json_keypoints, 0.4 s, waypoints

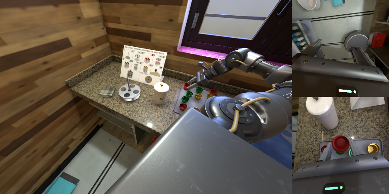R 288 -638 156, 53 30 -79, 49 -87 0, 51. L 337 459 242, 0 0 -100, 0 -100 0, 110. Base. Head -43 47. Camera 109 -55 601, 50 -47 -73, -68 -73 0
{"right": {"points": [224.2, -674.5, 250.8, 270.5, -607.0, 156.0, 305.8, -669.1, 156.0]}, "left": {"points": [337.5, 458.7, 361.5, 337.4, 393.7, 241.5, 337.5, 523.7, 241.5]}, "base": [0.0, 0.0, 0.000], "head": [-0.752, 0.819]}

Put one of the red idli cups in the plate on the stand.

{"right": {"points": [329.6, -654.6, 314.2, 389.2, -575.9, 239.4, 424.3, -626.3, 239.6]}, "left": {"points": [337.1, 458.6, 361.2, 337.1, 393.6, 241.2, 337.1, 523.6, 241.2]}, "head": [-0.750, 0.820]}
